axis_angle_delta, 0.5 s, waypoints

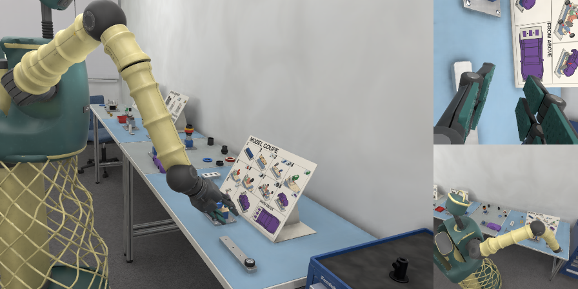R 835 -466 972, 56 51 -66, 75 3 66, 38. Base. Camera 832 -1500 1472, -4 96 -26, 100 5 6

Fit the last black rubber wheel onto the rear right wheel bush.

position: 2.0 -6.1 -1.7; rotation: 0.79 0.19 -0.59 33.7
base: 0.0 0.0 0.0
